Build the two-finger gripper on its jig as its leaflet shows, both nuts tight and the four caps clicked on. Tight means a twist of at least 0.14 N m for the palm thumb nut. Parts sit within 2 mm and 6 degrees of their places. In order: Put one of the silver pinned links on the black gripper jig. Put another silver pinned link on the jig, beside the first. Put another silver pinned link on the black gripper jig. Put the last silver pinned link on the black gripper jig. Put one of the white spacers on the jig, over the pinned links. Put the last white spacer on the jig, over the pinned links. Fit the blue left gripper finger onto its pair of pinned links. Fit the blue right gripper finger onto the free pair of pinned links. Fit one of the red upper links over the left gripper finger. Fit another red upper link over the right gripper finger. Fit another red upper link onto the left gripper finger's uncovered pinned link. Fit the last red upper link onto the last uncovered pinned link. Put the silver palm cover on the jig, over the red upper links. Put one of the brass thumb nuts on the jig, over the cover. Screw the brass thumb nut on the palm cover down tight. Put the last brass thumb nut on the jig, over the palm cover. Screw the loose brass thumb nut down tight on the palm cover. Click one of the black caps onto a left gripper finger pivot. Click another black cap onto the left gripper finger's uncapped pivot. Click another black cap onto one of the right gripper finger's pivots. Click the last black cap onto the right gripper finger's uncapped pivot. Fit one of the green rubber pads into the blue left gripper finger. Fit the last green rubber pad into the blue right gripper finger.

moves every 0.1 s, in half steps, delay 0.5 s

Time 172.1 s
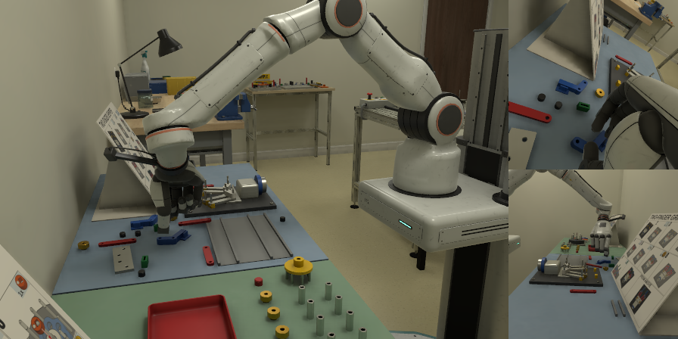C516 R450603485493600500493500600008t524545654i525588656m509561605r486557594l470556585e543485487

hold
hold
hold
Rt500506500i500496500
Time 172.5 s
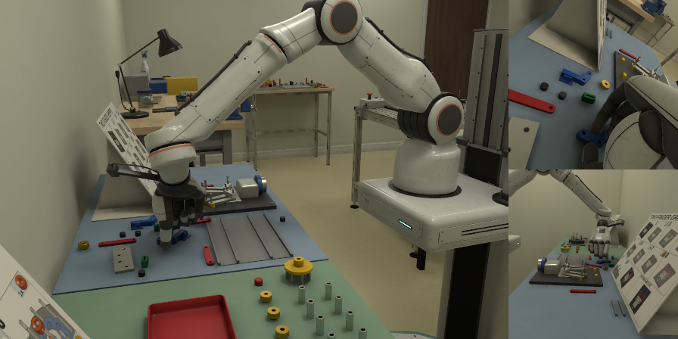C516 R451611485493600500493500600010t524544654i525590656m509561605r486557594l470556585e541489485

Ri501495500
hold
Rt500503500i501495500
Ri500495500
Rt500499499i500498499
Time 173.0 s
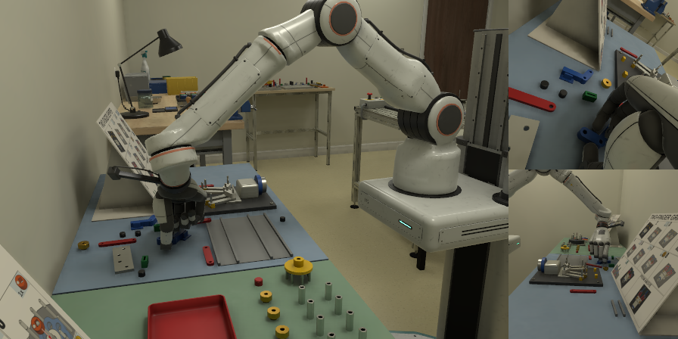C516 R451612485493600500493500600009t524545654i525589656m509561605r486557594l470556585e541489485

Rt501505497i501493496m500500497r500501497l500500497
Rt502513493i503488492m500499495r500500496l501500496
R503496501t502516493i503486492r500500496
R503488501t502517493i503485493m500500495r500500496l501501496
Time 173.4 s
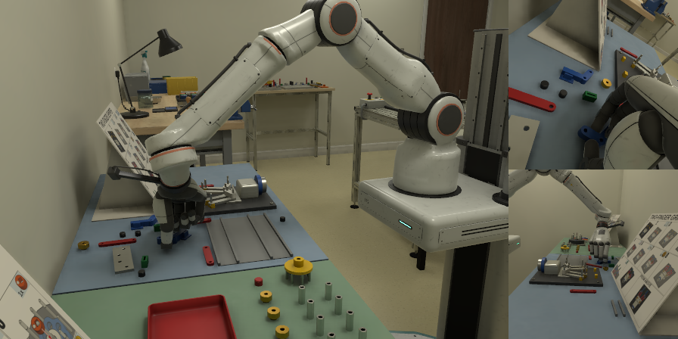C516 R451612485493600500493500600002t524550655i526584657m509561605r486557594l470556585e541489485

R503476501t502516493m500500495r500500496
R502458499i502484492r500501496l501501497
R501442502500498500500m500500496r500501496l500501497
R500424507500494500500m500500496r500501496l500501497
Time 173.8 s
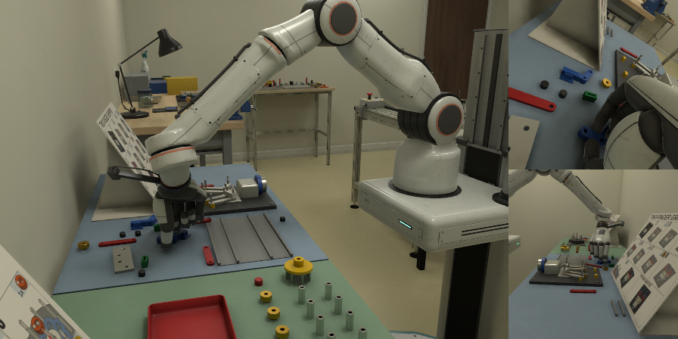C516 R451612485493600500493500600000t525550653i526582655m509561601r486557590l470556582e541489485

R503420519500484500500
R506428536500462500500m500501496r499501496l500501497
R507446552499446498500
R510462560500438500500
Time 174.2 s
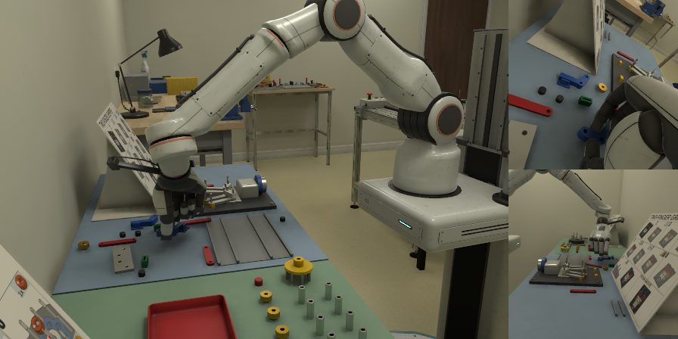C516 R451605485493600500493500600000t524551654i526582656m509561596r486557586l470557578e543486486

R512470563500436500500m500502498r500502499l500501499
R515474564500436500500
R514474562501438502500
R514476555499442503500r499502499
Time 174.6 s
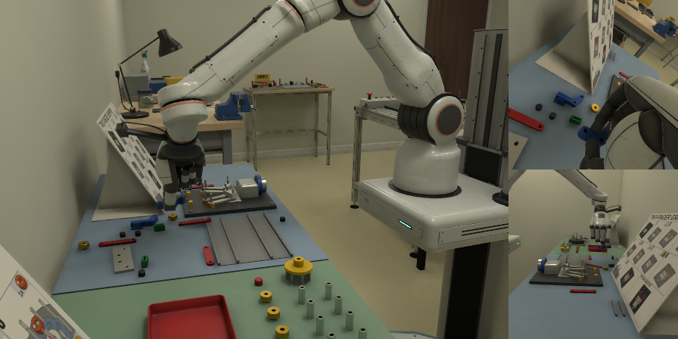C516 R451590490494600498472500596000t524551654i526582656m509562591r486558582l469558574e552476492

R515480550498448501500
R511484540498460501500
R507488529498470501500
R507490522500478500500
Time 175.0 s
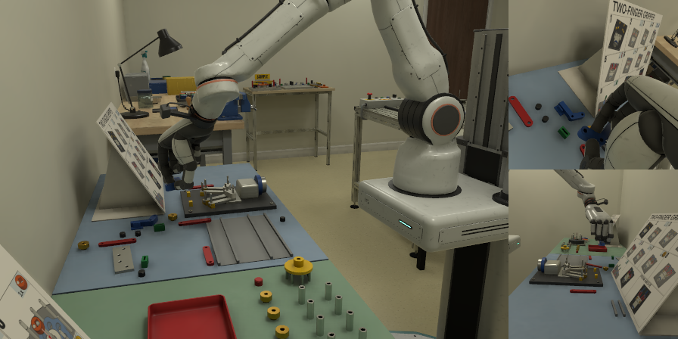C516 R453583504496600496430500571001t524551654i526582656m509564589r486560580l469560573e566464504

R507490519500480500500
R507490519498480501500
R507492522498480501500
R507492522500480500500
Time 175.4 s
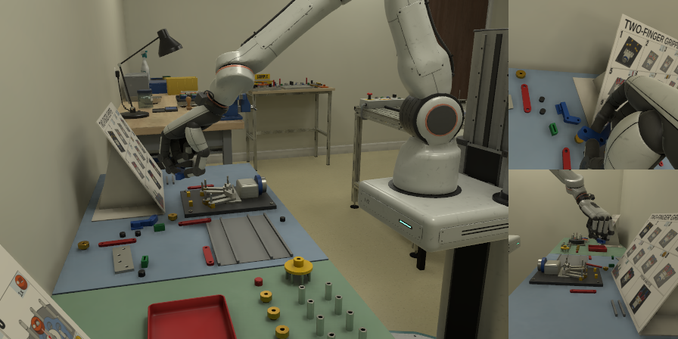C516 R455580513498600494409500541001t524551654i526582656m509564589r485561579l469560573e576459512

R507492519500478500500
R506490517500478500500
R507490519500480500500
R507490519498480501500
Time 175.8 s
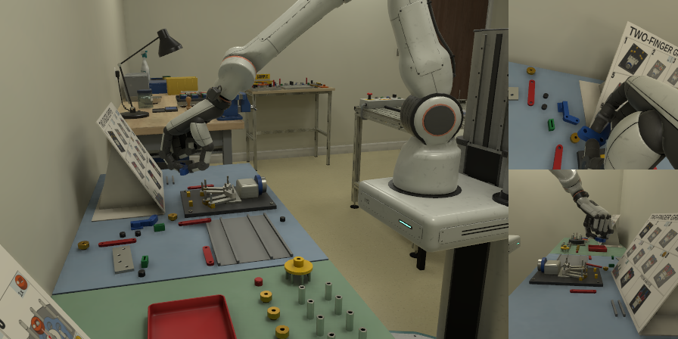C516 R456578518499600494403500524001t524551654i526582656m509564589r485561579l469560573e579458515

R506490517498478501500
R507490519500476500500
R511490524500470500500
R514488529500464500500
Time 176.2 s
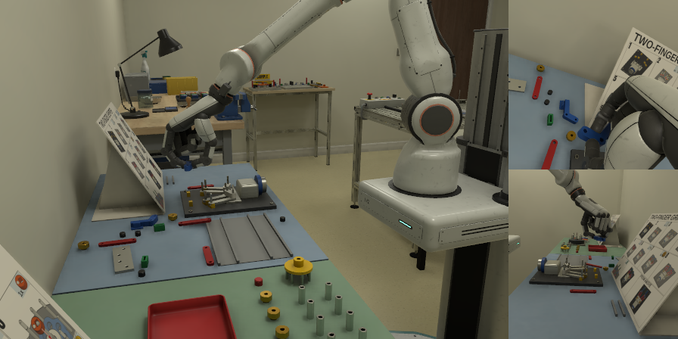C516 R457576522500600494400500508001t524551654i526582656m509564589r485561579l469560573e580458517

R513486532498462501500
R516496537497454499500
R518508543499446498500
R520536542499450498500
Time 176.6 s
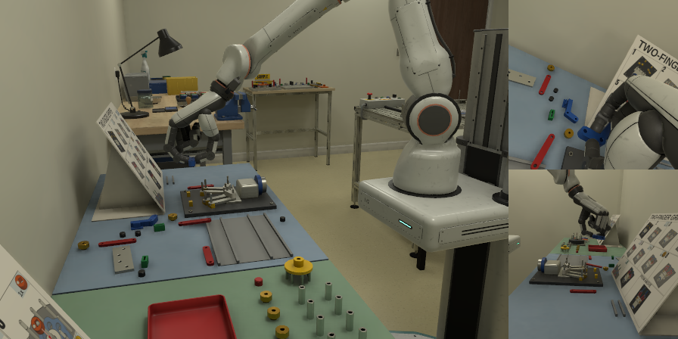C516 R458575525501600494400500492001t524551654i526582656m509564589r485561579l469560573e580458519

R518572531499464498500
R515588519499478498500
R508580509499490498500
R503558505
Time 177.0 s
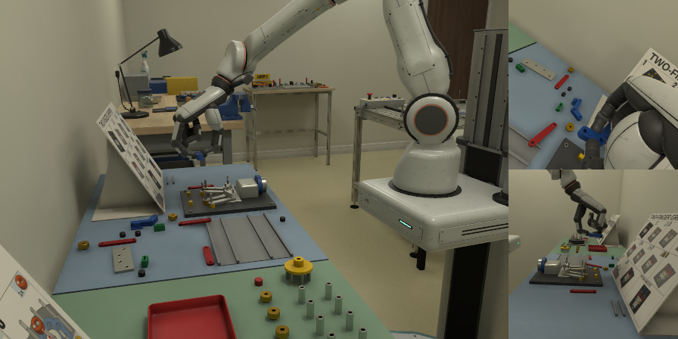C516 R461573532502600495408499460001t524551654i526582656m509564589r485561579l469560573e577459523

R502540499
R502522496500500500500
R503512498
R503506501
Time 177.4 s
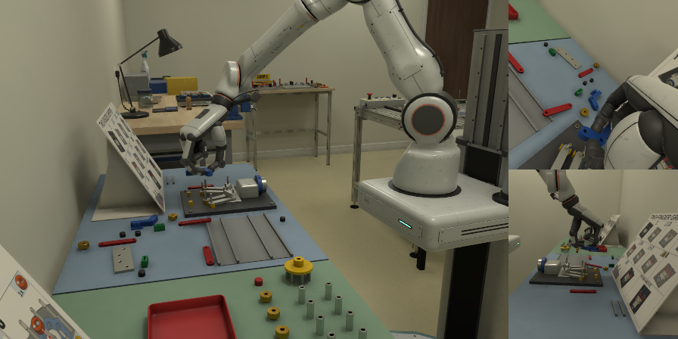C516 R464590538504600494421499439001t524551654i526582656m509564589r485561579l469560573e563467532

hold
R502498499
hold
hold
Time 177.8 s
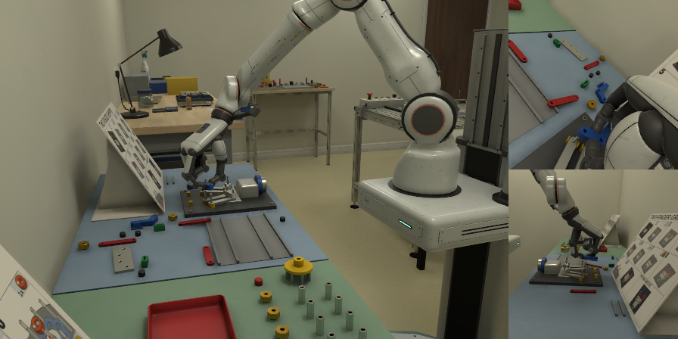C516 R464596538504600494421500438001t524551654i526582656m509564589r485561579l469560573e560469534

hold
hold
R503498498
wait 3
R500502500501500502500
R499508498502502503500
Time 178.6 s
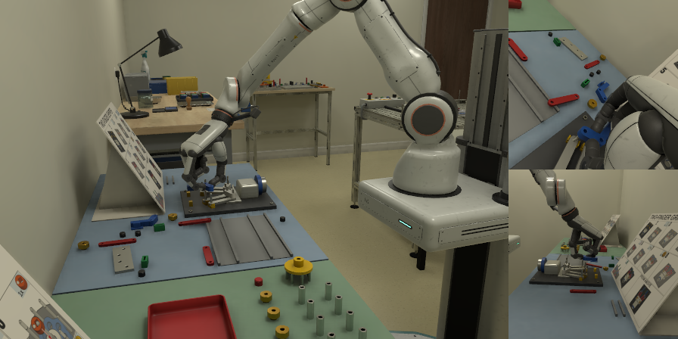C516 R464597538504600494421500439001t524551654i526582656m509564589r485561579l469560573e560469534

R501508497
R502504499
R503502501
R503502501
R502502499
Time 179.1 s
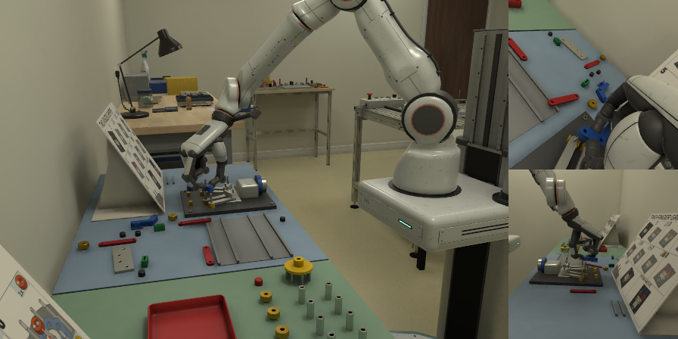C516 R464598538503600495421499439001t524551654i526582656m509564589r485561579l469560573e560469534

hold
hold
hold
R503508501498500501500
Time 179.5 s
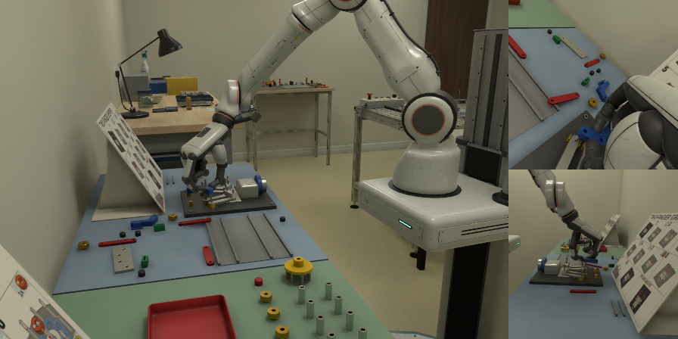C516 R464599538503600495421499439001t524551654i526582656m509564589r485561579l469560573e560469534

R503520501498500504500
R503526501
R500522500
R500514500
R502506499
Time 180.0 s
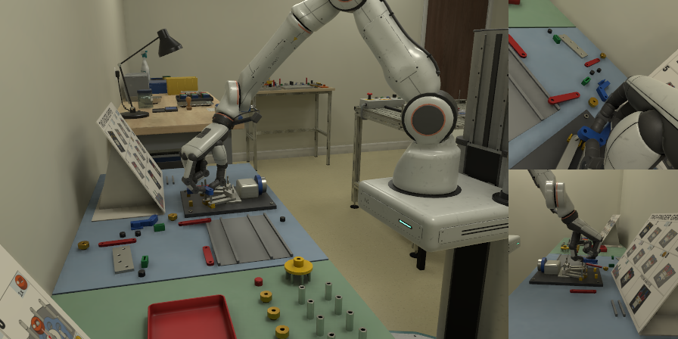C516 R464599538503600495421499439001t524551654i526582656m509564589r485561579l469560573e559470534

hold
hold
Rt502508497i502492496
Rt500499500i500499500
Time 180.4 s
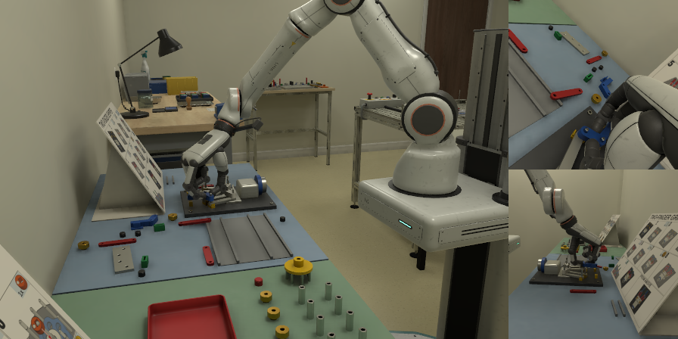C516 R464605538501600494421498439001t524551654i526582656m509564589r485561579l469560573e557472536

Ri500501500
Rt500498500i500502500
Rt500498500i500502500
Rt500497500i499503500
hold
Rm500499503r500499502l500499502
Ri500501500m500499506r500497504l501497503
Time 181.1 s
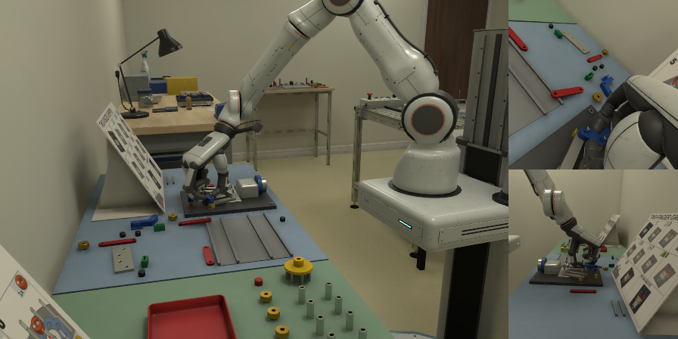C516 R464605538501600494421497439003t524549654i525584657m509564589r485561579l469560573e557472536

Rl501498503
R500490500r500499503
R500474500l500500501
R502456499m500499503r500500503l501500502
R504444500m500499507r500501505l501499505
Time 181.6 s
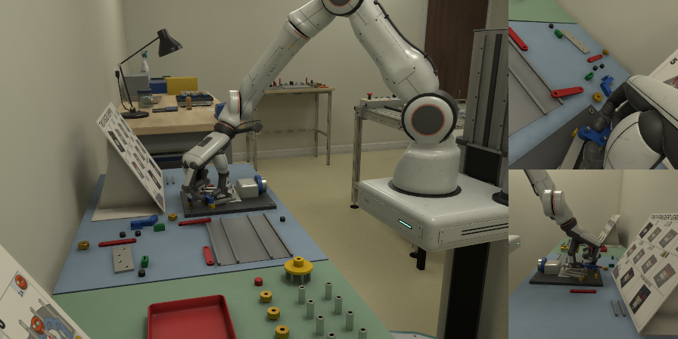C516 R464605538501600494421497439007t524547654i525587657m509563590r485560581l468559574e557472536

R502448499m500499508l501499506
R502464499m499500507r500501504l501499505
R502482499m499500503r500500503l501499503
Rm500500502
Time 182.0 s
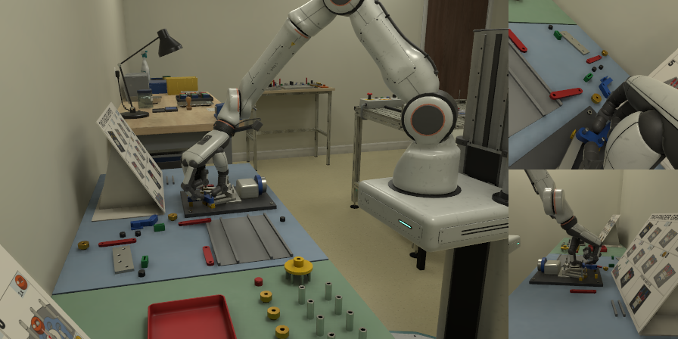C516 R464602538501600494421497439008t524546654i525587657m509563595r486559584l469557576e559470534

Rm500500502r500499502l500500502
Rl500500501
Rr500499502
R502498499
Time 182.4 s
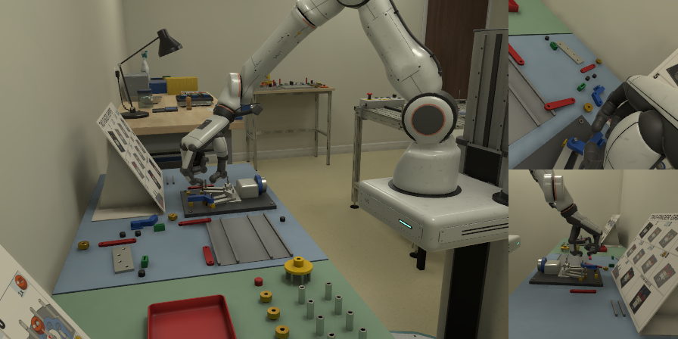C516 R464593538501600495421497439007t524546654i525588657m509561603r486559590l470556582e563467533

R502496499r500499501
Rm500501500r500499501e506508498
Re510516496
Re511520495
Re513522494
Re515526493
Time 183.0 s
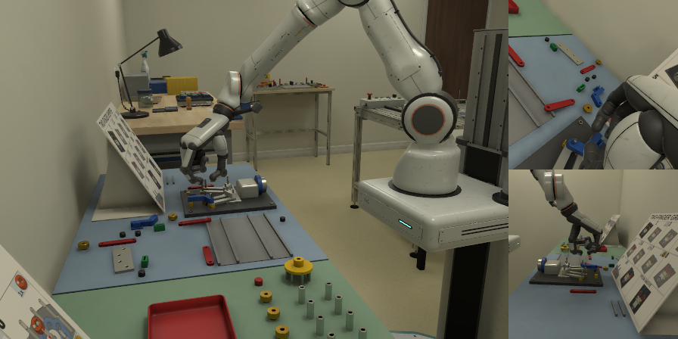C516 R464592538501600494421497439007t524546654i525588657m509561605r486558593l469556584e563467533

Re515528493
Re515530493
Re515530493
Re515532493
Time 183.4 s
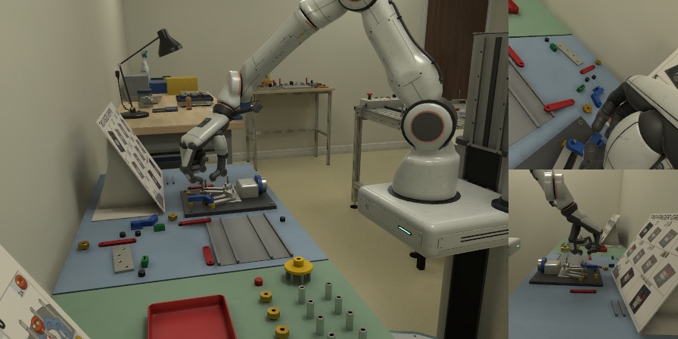C516 R464592538501600494421497439008t524546654i525588657m509562605r486557594l469556584e566471532

Re515534493
Re515536493
Re513534494
Re511530495
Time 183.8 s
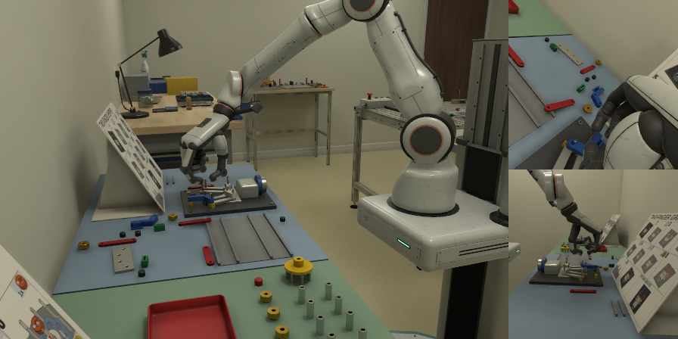C516 R464592538501600494421497439008t524546654i525588657m509562605r486557594l469556584e568476530

Re508528497
Re506524498
R502500499e503518498
Re502512499
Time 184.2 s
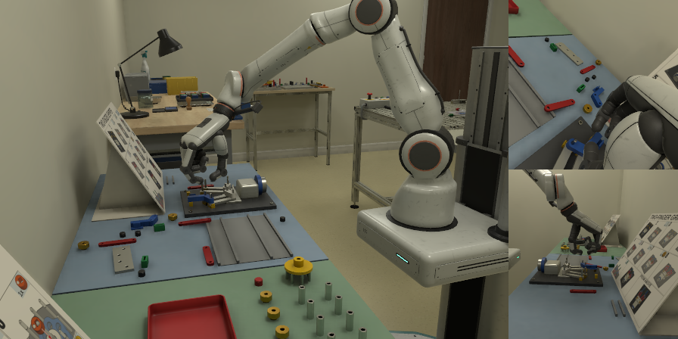C516 R464592538501600494421497439008t524546654i525588657m509562605r486557594l469556584e573485528

hold
hold
hold
hold
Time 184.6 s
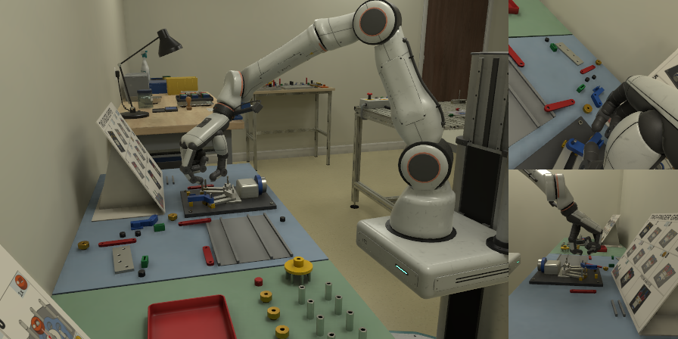C516 R464592538501600494421497439008t524546654i525588657m509562605r486557594l469556584e575489528

R502482499t500495501i499505500
R500464496500504500500t500489501i499510500
R489456483502520496500t498484505i497515504
R476464470506536491500t496484513i497517514
R469478463510542489500t497485518i498513519
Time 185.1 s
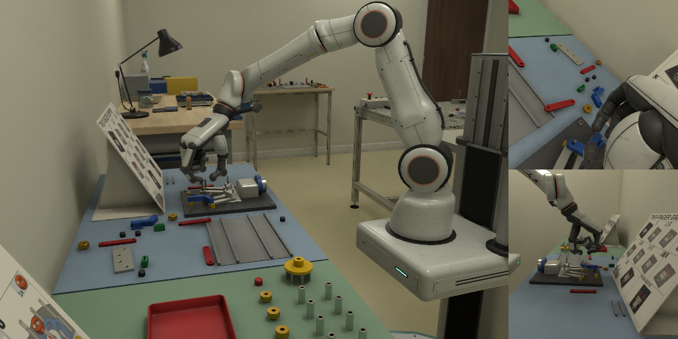C516 R464592538501600494421497439008t524546654i525588657m509562605r486557594l469556584e575490527

R468494461510544489500t500484516i499516515
R467502459508544490500t502483509i500512507
R467504459506544491500t501484503i500519502
R468506461506544491500t502482501i500519501
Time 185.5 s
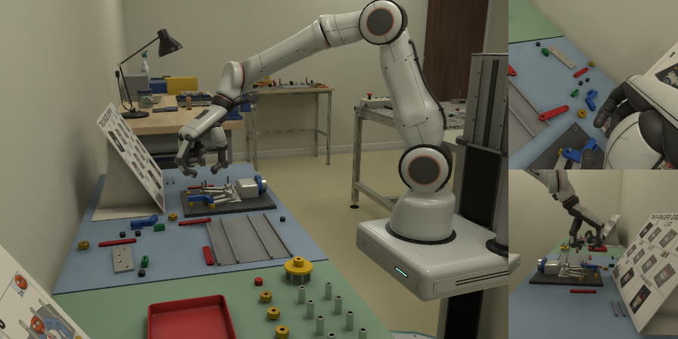C516 R461584535504600496413501452031t522530660i522603663m509562605r486557594l469556584e578489524

R469508458505544490500t502481500i500520500
R468508454504546488500t500482499
R466510450503550486500t498487498i501511498
R466510446501554487500
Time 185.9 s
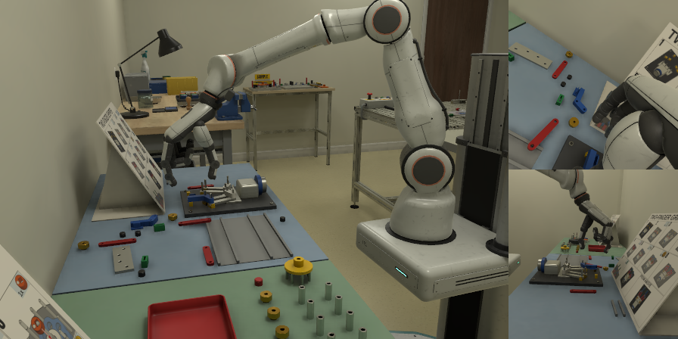C516 R455584528512599498403511479058t522512676i521620678m509562605r486557594l469556584e578488520

R468512447500552486500
R471512450498552485500i500501500
R476514458497544488500
R482518469497530492500t500499500
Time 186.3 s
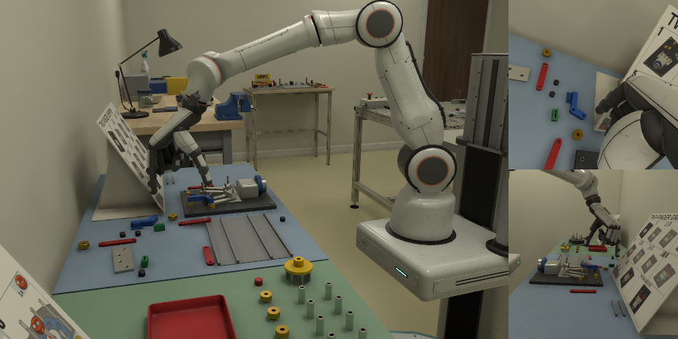C516 R448586517521597494405522520094t523488676i521644678m509562605r486557594l469556584e569492515

R491518482500518496500
R497514492499508498500
R502508499
hold
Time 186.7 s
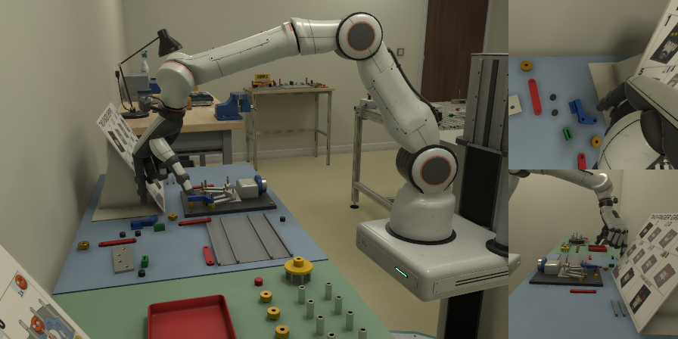C516 R442589506527595482422532554098t522485675i522647677m509562605r486557594l469556584e556499510

hold
hold
hold
hold
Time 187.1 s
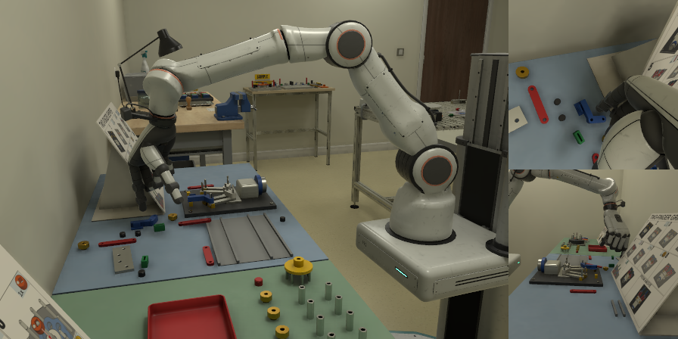C516 R441592503527594479428534560099t522484675i522646677m509562605r486557594l469556584e553501509

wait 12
R500514500
R501530497
R501532497502500499500
R503520498
R513512494
R523508488
